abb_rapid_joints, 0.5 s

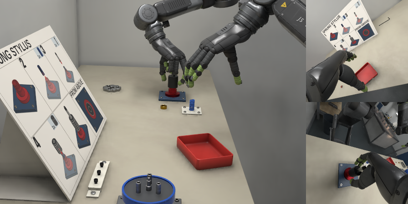R joints 81 24 -100 43 126 -94 -124, 507 -202 64, 0 0 -100, -77 63 0, 50, tips 15 14 124, 24 79 126, 6 79 126, -10 40 66, -21 39 60. L joints 46 39 -38 117 36 -97 46, 479 194 174, 0 0 -100, -100 0 0, 96, tips 15 12 123, 21 -106 124, 4 -106 125, -13 -107 122, -28 -104 102. Torso joints 366. Base. Camera 729 1066 427, -12 -94 -33, -99 11 3
T_ROB_R: MoveAbsJ [80.7,23.7,-100.4,43.3,125.7,-94.2,-124.4], vmax, fine, tool0;
T_ROB_R: g_MoveTo 50.2;
T_ROB_R: Set_thumb [14.9,14.1,124.2];
T_ROB_R: Set_index [23.9,79.4,125.6];
T_ROB_R: Set_middle [6.1,79.2,125.6];
T_ROB_R: Set_ring [-9.8,40.3,66.1];
T_ROB_R: Set_little [-21.3,38.9,59.8];
T_ROB_L: MoveAbsJ [45.9,38.8,-38.5,117.2,35.6,-96.6,46.3], vmax, fine, tool0;
T_ROB_L: g_MoveTo 96.0;
T_ROB_L: Set_thumb [15.0,12.0,123.1];
T_ROB_L: Set_index [21.1,-105.6,124.2];
T_ROB_L: Set_middle [4.0,-106.2,125.3];
T_ROB_L: Set_ring [-12.6,-106.9,121.5];
T_ROB_L: Set_little [-28.1,-104.4,102.2];
Set_torso [366.4];
Set_base [0.0,0.0,0.0];

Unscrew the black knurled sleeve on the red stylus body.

T_ROB_R: MoveAbsJ [80.2,39.2,-98.7,65.1,128.5,-67.4,-88.6], vmax, fine, tool0;
T_ROB_R: g_MoveTo 50.4;
T_ROB_R: Set_thumb [15.0,14.2,124.3];
T_ROB_R: Set_index [24.1,79.7,125.6];
T_ROB_R: Set_middle [6.1,79.1,125.6];
T_ROB_R: Set_ring [-9.9,40.4,66.2];
T_ROB_R: Set_little [-20.9,39.2,59.1];
